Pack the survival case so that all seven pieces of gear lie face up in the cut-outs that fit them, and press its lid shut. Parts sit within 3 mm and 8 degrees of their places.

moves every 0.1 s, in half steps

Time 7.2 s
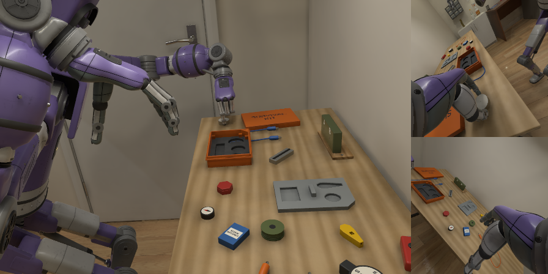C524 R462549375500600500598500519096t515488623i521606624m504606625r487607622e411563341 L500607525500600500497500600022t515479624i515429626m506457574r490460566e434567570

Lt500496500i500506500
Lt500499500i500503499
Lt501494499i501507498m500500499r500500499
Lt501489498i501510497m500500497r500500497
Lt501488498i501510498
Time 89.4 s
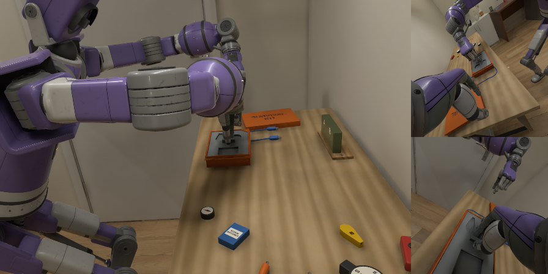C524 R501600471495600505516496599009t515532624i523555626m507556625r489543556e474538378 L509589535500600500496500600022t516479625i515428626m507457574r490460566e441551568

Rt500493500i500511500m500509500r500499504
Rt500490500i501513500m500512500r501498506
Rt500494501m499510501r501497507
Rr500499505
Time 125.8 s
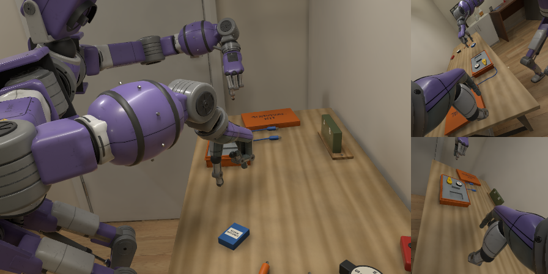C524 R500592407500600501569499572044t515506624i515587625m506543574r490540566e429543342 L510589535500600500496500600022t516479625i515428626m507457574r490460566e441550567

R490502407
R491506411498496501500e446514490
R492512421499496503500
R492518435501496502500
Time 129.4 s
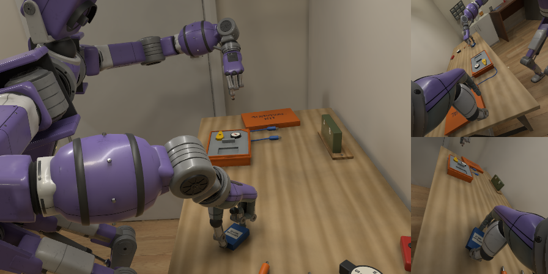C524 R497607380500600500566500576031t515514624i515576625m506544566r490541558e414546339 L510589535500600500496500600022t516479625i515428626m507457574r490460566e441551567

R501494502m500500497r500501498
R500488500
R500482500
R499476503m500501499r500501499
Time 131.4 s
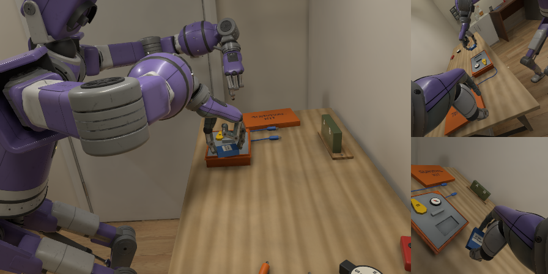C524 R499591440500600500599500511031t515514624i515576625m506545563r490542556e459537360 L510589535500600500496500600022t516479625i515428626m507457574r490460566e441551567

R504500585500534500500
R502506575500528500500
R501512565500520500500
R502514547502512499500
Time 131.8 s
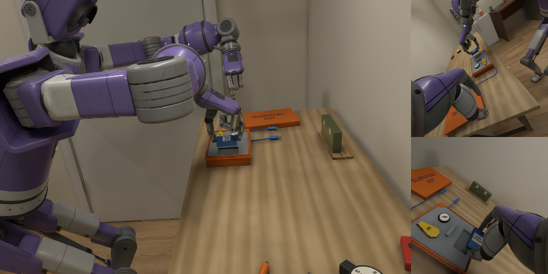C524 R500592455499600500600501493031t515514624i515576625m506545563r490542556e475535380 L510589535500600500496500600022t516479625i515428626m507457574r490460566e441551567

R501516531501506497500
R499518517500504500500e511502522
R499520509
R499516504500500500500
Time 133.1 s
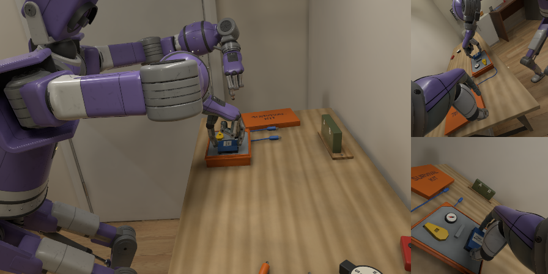C524 R500598459500600500600500490031t514515624i515577625m506545563r490543556e478538386 L510589535500600500496500600022t516479625i515428626m507457574r490460566e441551567

R499502498
R501504497
R502506499
R500506500
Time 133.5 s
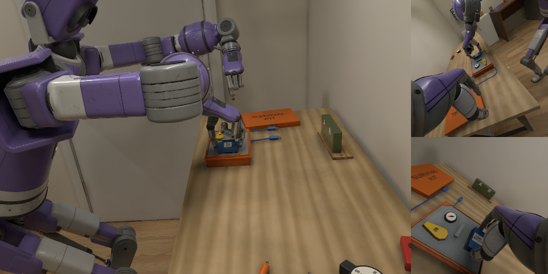C524 R500599458500600500600500490031t514515624i515577625m506545563r490543556e478538386 L510589535500600500496500600022t516479625i515428626m507457574r490460566e441551567

R500506500
R500506500
hold
R500502500
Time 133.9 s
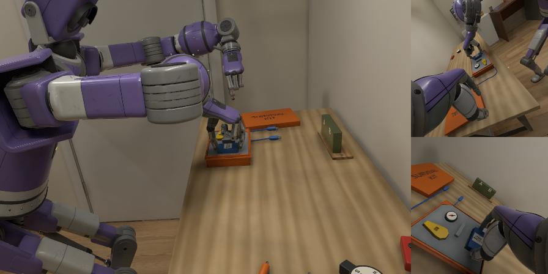C524 R500600458500600500600500490031t514515624i515577625m506545563r490543556e478539386 L509589535500600500496500600022t516479625i515428626m507457574r490460566e441551567

hold
hold
hold
Rt500506500i500494500
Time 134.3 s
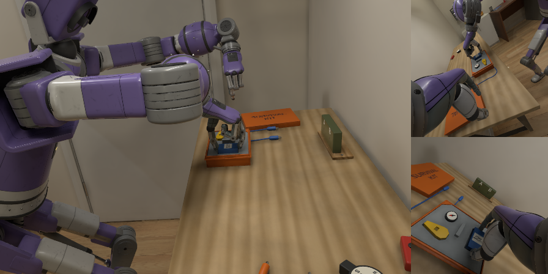C524 R500600458500600500600500490031t514515624i515577625m506545563r490543556e478539386 L509589535500600500496500600022t516479625i515428626m507457574r490460566e441551567

Rt500499500i500499500
Ri500501500
Rt500499500i500502500
Rt500498500i500502500
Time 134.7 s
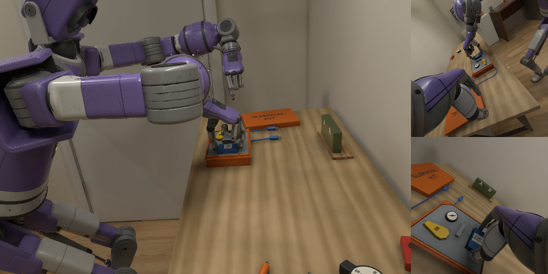C524 R500600458500600500600500490034t514513624i515579626m506545563r490543556e478539386 L510589535500600500496500600022t516479625i515428626m507457574r490460566e441551567

Rt500497500i500503500
Rt500496500i500504500m500499504r500498504
Rt500498500i500504500m500498507r500499505
Rt501499500m500499509r500499505
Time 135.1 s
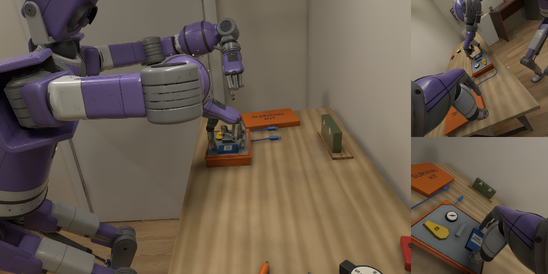C524 R500600458500600500600500490039t514510624i515583626m506543566r490542559e478539386 L510589535500600500496500600022t516479625i515428626m507457574r490460566e441551567

Rr500499505
Rm500501504r500499505
Rm500501502r500499504
Rm500500502
hold
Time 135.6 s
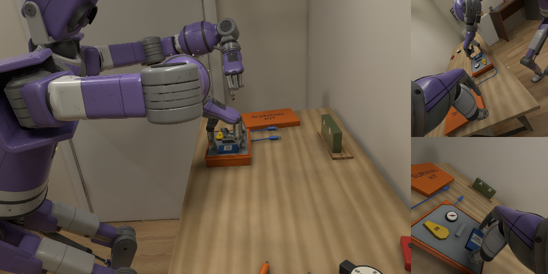C524 R500600458500600500600500490039t515509624i515584626m506543574r490541566e478539386 L510589535500600500496500600022t516479625i515428626m507457574r490460566e441551567

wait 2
R500498500
R500492500
R500486500
R499482498
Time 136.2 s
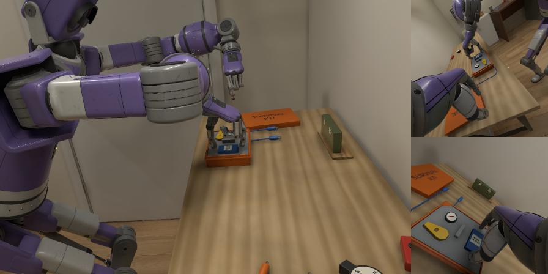C524 R500598458500600500600500490039t515509624i515584626m506543574r490541566e478538386 L510589535500600500496500600022t516479625i515428626m507457574r490460566e441551567

R498476494
R498470486500496500500
R497468478500490500500
R496470466500482500500e471480448
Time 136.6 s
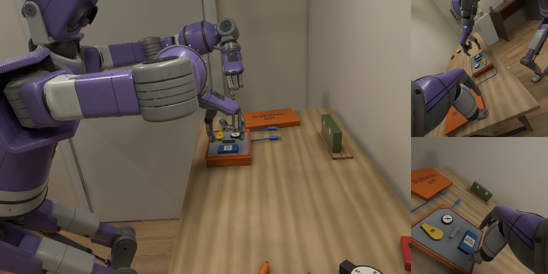C524 R500593456500600500600500492039t515509624i515584626m506543574r490541566e476535381 L510589535500600500496500600022t516479625i515428626m507457574r490460566e441551567

R494474454500478500500
R493480445500472500500
R490488442500470500500
R490494440500468500500
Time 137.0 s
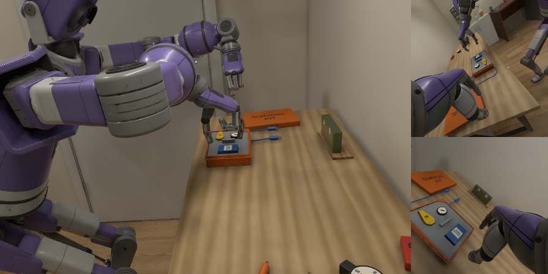C524 R498588445500600500599500513039t515509624i515584626m506543574r490541566e465535366 L510589535500600500496500600022t516479625i515428626m507457574r490460566e441551567

R489496437500468500500
R488498435501468502500
R486498435501468502500
R488498435500468500500
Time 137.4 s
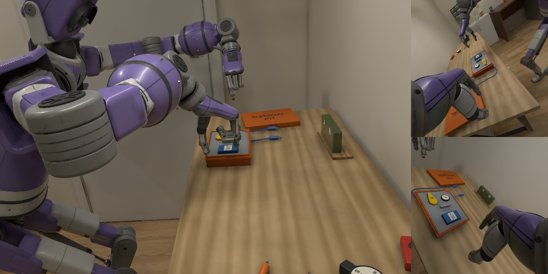C524 R496587432500600500594500534039t515509624i515584626m506543574r490541566e447539350 L509589535500600500496500600022t516479625i515428626m507457574r490460566e441551567

R488496435500468500500
R489496437500468500500
R491498438500468500500
R489498438498470501500
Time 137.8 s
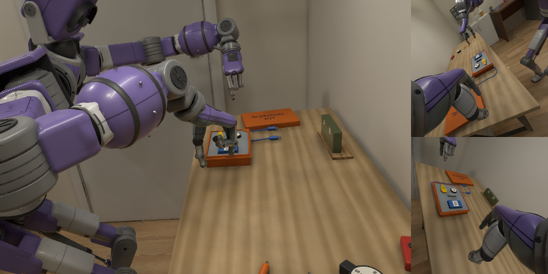C524 R493586418500600500583500556039t515509624i515584626m506543574r490541566e429543342 L509589535500600500496500600022t516479625i515428626m507457574r490460566e441551567

R488498443498472501500
R491498457498478501500
R492500469500484500500
R497500482
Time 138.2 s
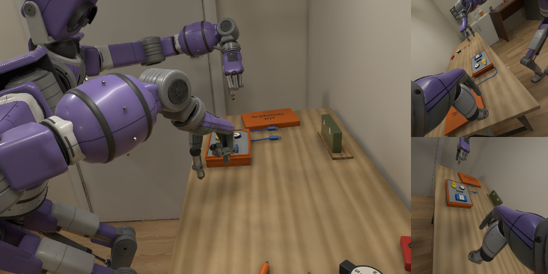C524 R491586407500600500571500570039t515509624i515584626m506543574r490541566e419544339 L509589535500600500496500600022t516479625i515428626m507457574r490460566e441551567

R500500494500496500500
hold
R500500500
hold
hold
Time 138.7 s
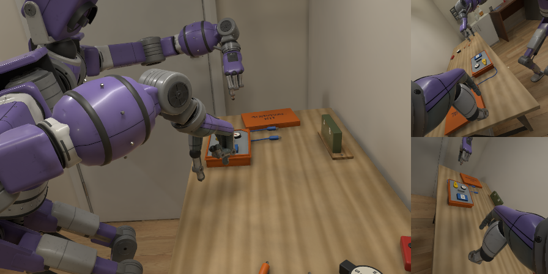C524 R491586406500600500569500572039t515509624i515584626m506543574r490541566e419544339 L509589535500600500496500600022t516479625i515428626m507457574r490460566e441551567

B501500500
B510500500
B524500500
B537500501
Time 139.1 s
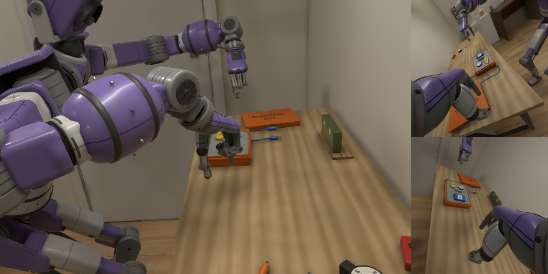C524 R494585406501600500569499572039t515509624i515584626m506543574r490541566e423544340 L513588535501600500496500600022t516479625i515428626m507457574r490460566e445551568

B541500501
B536500500
B521500500
R496498499500500500500
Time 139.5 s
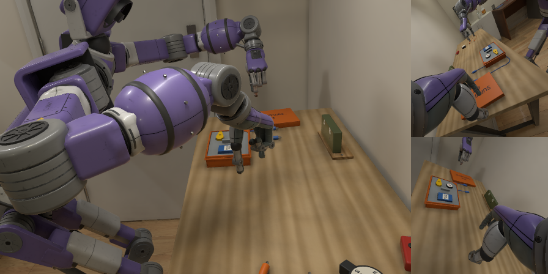C524 R511586410500600500569500572039t515509624i515584626m506543574r490541566e438544343 L529590539499600500495500600022t516479625i515428626m507457574r490460566e460551571

hold
hold
hold
hold
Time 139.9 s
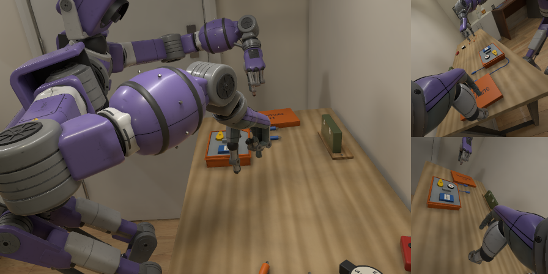C524 R509586410500600500569500572039t515509624i515584626m506543574r490541566e438544343 L528589539500600500495500600022t516479625i515428626m507457574r490460566e459551571

hold
hold
Lt499502500i499495500m500499502
Lt499517501i500479498m499495514r500500507
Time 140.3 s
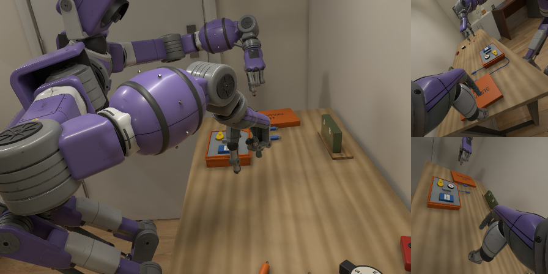C524 R509586410500600500569500572039t515509624i515584626m506543574r490541566e438544343 L528589539500600500495500600022t515479625i515427626m507457574r490460566e459551571

Lt499537496i500462492m497469536r498488532
Lt500549486i505456487m497440538r496448548
Lt500541482i506463484m499427522r496420534
Lt499524485i505477487m500438499r499421507
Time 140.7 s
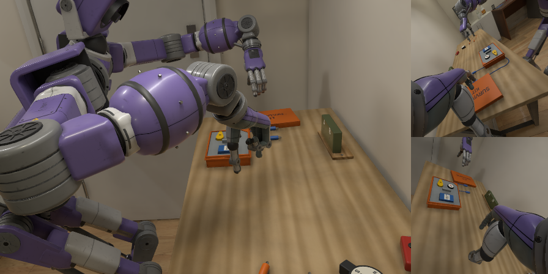C524 R509586410500600500569500572039t515509624i515584626m506543574r490541566e438544343 L528589539500600500495500600096t515531612i520377612m504392616r486401616e459551571

Lt500509492
Lt500503496r501481491
Lt501500499i501500500m500498500r501497499
Lt501496504i500505504m500504504r500504504
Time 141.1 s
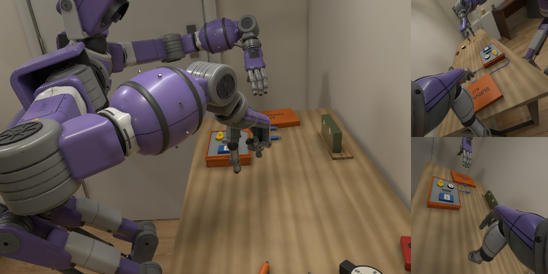C524 R509586410500600500569500572039t515509624i515584626m506543574r490541566e438544343 L528589539500600500495500600096t515536607i521371607m504370609r487370606e459551571

L501500497
L503502491i500504504m500505504r500505504
L507506483t500497503i500504504m500504504r500503503
L514512471t500497502m500503503
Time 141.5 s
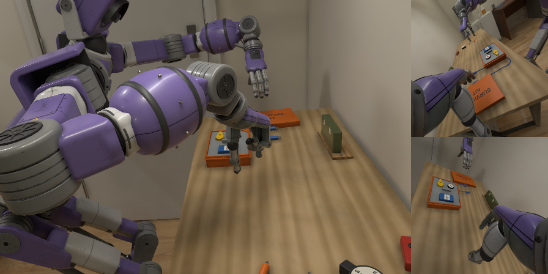C524 R509586410500600500569500572039t515509624i515584626m506543574r490541566e438544343 L529590536500600500495500600096t516531612i521376613m504376614r487376611e460551570

L518516459t500499500i500501500m500501500
L519518448500502500500t500493504i500505503m500504501
L520518443t500499500i500501500m500501500
L519520448t500496502i500503502m500502501
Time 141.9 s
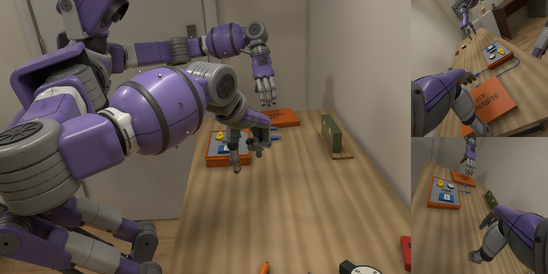C524 R509586410500600500569500572039t515509624i515584626m506543574r490541566e438544343 L533594525500600500497500600096t516527614i521380614m504379615r487377611e465554565

L517522455t500489506i500508504m500504502
L514524464t500480509i500513505m500507502
L508526479i500511504
L505530488t500511494i500492496m500495498e503506495
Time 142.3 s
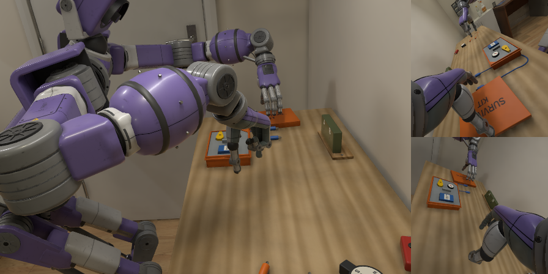C524 R509586410500600500569500572039t515509624i515584626m506543574r490541566e438544343 L536599518500600500496500600096t516510622i521391619m504385617r487377611e468556560

L501530496m500493498
L500528500
L500528500
L500522500
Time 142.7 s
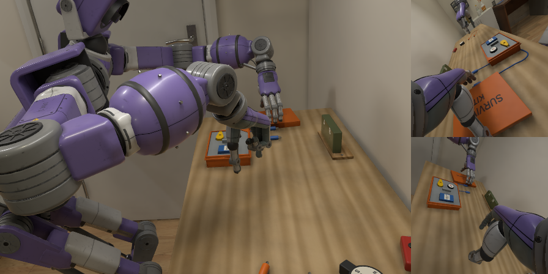C524 R509586410500600500569500572039t515509624i515584626m506543574r490541566e438544343 L536605518500600500496500600096t516528614i521379614m504378615r487377611e468558559

L500516500
L500510500
L500504500
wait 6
L498502501
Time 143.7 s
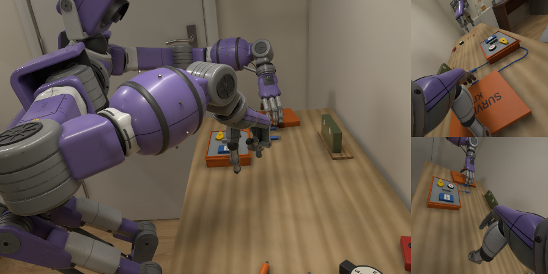C524 R509586410500600500569500572039t515509624i515584626m506543574r490541566e438544343 L536607518500600500496500600096t516528613i521379614m504378615r487377611e468559559

hold
L501504502
hold
L500502500
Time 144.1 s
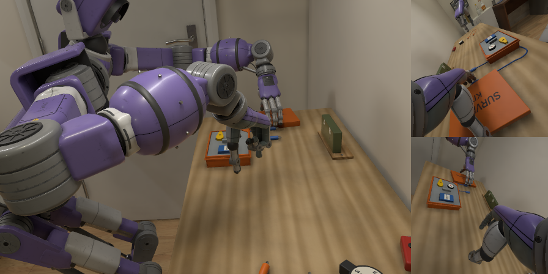C524 R509586410500600500569500572039t515509624i515584626m506543574r490541566e438544343 L536608518500600500496500600096t516528613i521379614m504378615r487377611e468560559

hold
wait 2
Lt499495503i500504503m500505504r500507505
Lt499489507i500510507m500511508r500513508
Lt500488507i500511508m500512508r500513508
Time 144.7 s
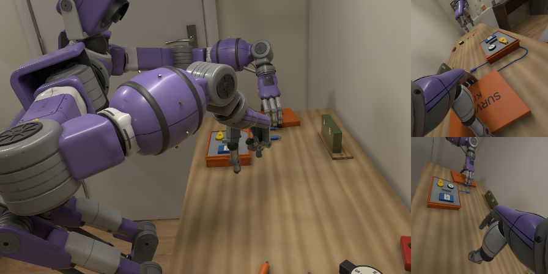C524 R509586410500600500569500572039t515509624i515584626m506543574r490541566e438544343 L536607518500600499496501600096t515522618i521384618m504381619r487385617e468560559

Li500511507m500503501r500513506
L499506503t500498501i500507503m500505500r500501500
Lt500500498i500502499m500504500r500502501
Lt499497500i500504501m500507504
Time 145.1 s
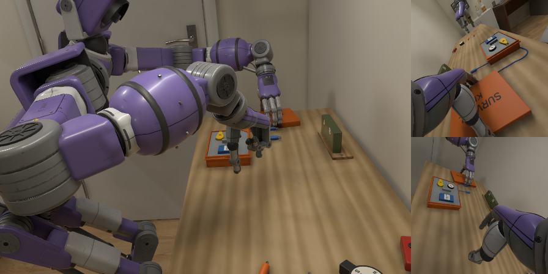C524 R509586410500600500569500572039t515509624i515584626m506543574r490541566e438544343 L536607518500600499496501600096t515522617i521387620m504383619r487388619e468560560

Lt499494502r501501500
Lt499492503i500505503m500508504r501502500
L499508504504500501500
Lt500491503i500507503m500509503r500501500
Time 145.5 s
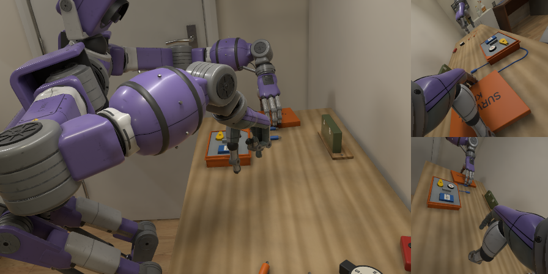C524 R509586410500600500569500572039t515509624i515584626m506543574r490541566e438544343 L536607518501600498497502600096t515520618i521386620m504383621r488387618e467560560

Lt499496502i500504502m500505502
L501508502t500501500i500501500m500501500r500501500
Lt499502499i500500499m500499499r500499500
Lt505503498i500499498m500498498r500498499
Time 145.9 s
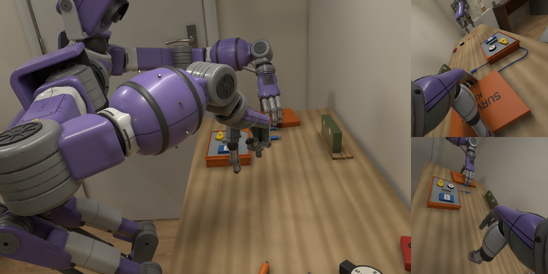C524 R509586410500600500569500572039t515509624i515584626m506543574r490541566e438544343 L536607518501600498497502600096t515521618i521386620m504382620r488387618e467560560

Lt501503498i500498498m500498498r500497498
Lt501503498i500497498m500497498r500497498
Lt497505497i500491494m500494495r500492494
Li500491494m500494495
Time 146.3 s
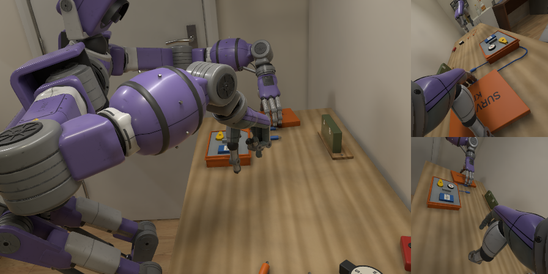C524 R509586410500600500569500572039t515509624i515584626m506543574r490541566e438544343 L536608518500600500496500600096t515527615i521380615m504377616r488381614e468560560

Lt499503498i500493494m500496495
Li500499499m500500499
L500498500i500502501m500502501
L500496500
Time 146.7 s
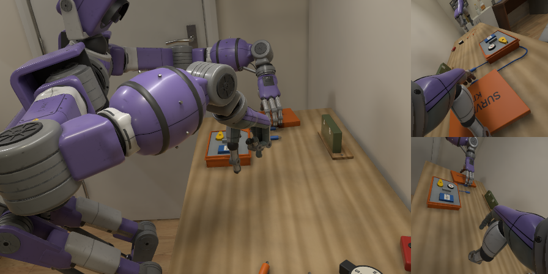C524 R509586410500600500569500572039t515509624i515584626m506543574r490541566e438544343 L536608518500600500496500600096t515529614i521377613m504376614r488377611e468560559

L500496500m500502501
L503496501m500501501
L509496501
L516496499
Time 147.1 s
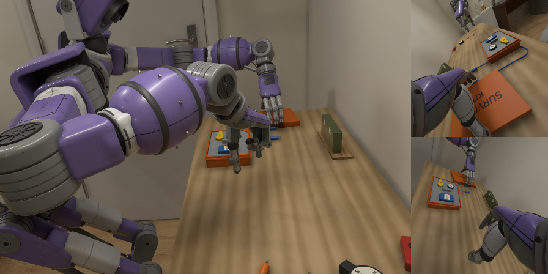C524 R509586410500600500569500572039t515509624i515584626m506543574r490541566e438544343 L537607518500600500496500600096t515528614i521378613m504377615r488377611e468559559

L523498499
L527500500
L528502502
L523502501
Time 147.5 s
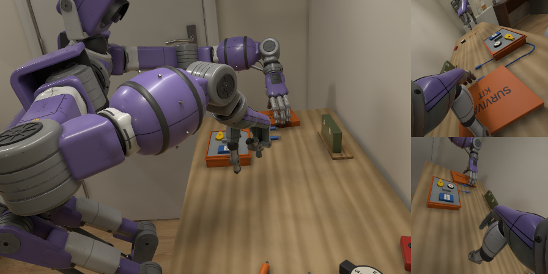C524 R509586410500600500569500572039t515509624i515584626m506543574r490541566e438544343 L543607518500600500496500600096t515528614i521378613m504377615r488377611e473558552

L516504499
L508506500
hold
hold
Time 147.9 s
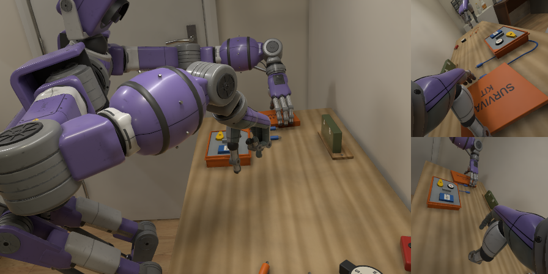C524 R509586410500600500569500572039t515509624i515584626m506543574r490541566e438544343 L544608518500600500496500600096t515528614i521378613m504377615r488377611e475557549

L498502501
hold
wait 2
Lt500495503i500505504m500506504r500505504
Lt500489507i500510508m500512508r500511508
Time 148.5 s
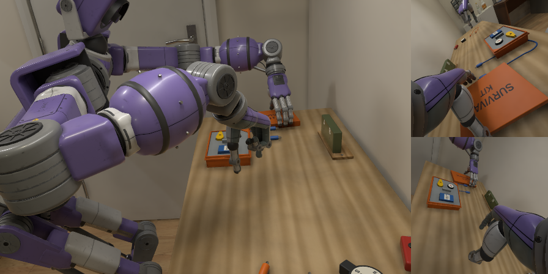C524 R509586410500600500569500572039t515509624i515584626m506543574r490541566e438544343 L544608518500600500496500600096t515528614i521379614m504378616r488378612e474558549

Lt500489507i500512508m500512508r500512508
Li500513508m500512507r500513507
Lt500496501i500504501m500501499r500502500
L501502502t500487503i500509502m500502498r500502501
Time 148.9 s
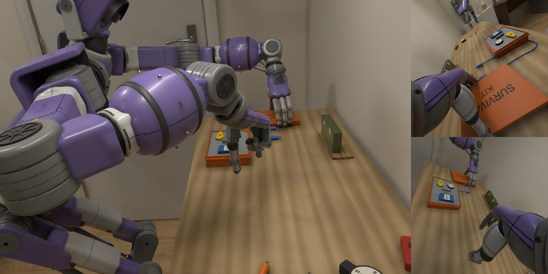C524 R509586410500600500569500572039t515509624i515584626m506543574r490541566e438544343 L544607518500600500496500600096t515523618i521388621m504389623r488389620e474557549

Lt500472507i500514503m500505498r500503501
Lt501469508i499517505m500508501r500503501
Lt500469507i499522507m500514504r500506502
Lt500465506i499523507
